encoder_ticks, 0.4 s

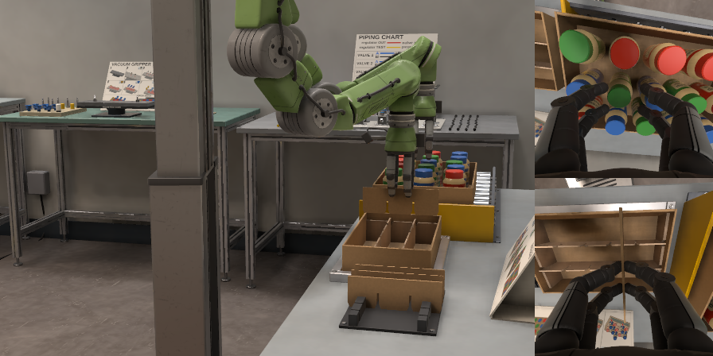R joints -46 -6 38 74 130 134 99, 362 91 88, 0 -1 -100, 21 98 -1, 0, tips 18 -7 145, 18 6 146, -18 6 146, -18 -7 146. L joints 24 1 24 92 110 160 -10, 442 361 135, 0 0 -100, 10 99 0, 44, tips 18 30 147, 18 -30 147, -18 -30 147, -18 30 147. Torso joints 844. Base. Camera 174 -1771 474, -6 98 -19, 100 6 -1
1524,1977,2477,2885,3527,3567,3171,0,18,-7,145,18,6,146,-18,6,146,-18,-7,146,2323,2061,2316,3096,3297,3863,1930,44,18,30,147,18,-30,147,-18,-30,147,-18,30,147,844,0,0,2048

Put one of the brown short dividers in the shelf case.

1499,2039,2426,2850,3567,3515,3231,0,19,15,132,18,-26,125,-18,-24,126,-18,25,125,2323,2060,2318,3097,3296,3864,1929,44,18,30,146,18,-30,147,-18,-30,147,-18,30,147,844,0,0,2048
